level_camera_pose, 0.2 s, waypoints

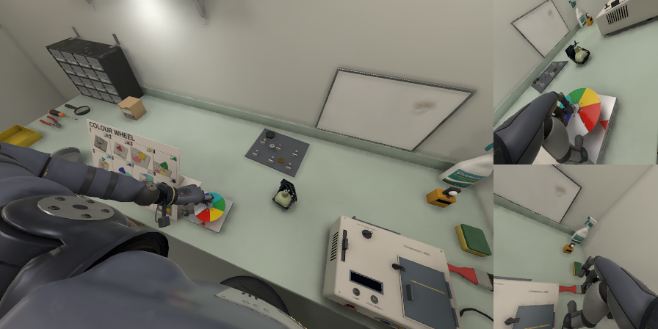R 522 398 99, 0 100 0, 75 0 66, 31, tips 16 15 107, 16 79 108, 7 44 74, -10 40 66, -21 39 59. L -176 654 296, 10 99 -2, -87 8 -49, 28, tips 16 -17 107, 16 -76 107, 6 -45 64, -10 -43 57, -22 -42 52. Head 26 52. Camera 704, 0 79 62, 100 0 0
R631599275500600500575500566031t500500500i500500500m500500500r500500500l500500500 L456663324510599498413508451028t500500500i500500500m500500500r500500500l500500500 E500500

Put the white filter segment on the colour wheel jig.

Rt500501501 L456664324510599498413508451013t500495499i501505499
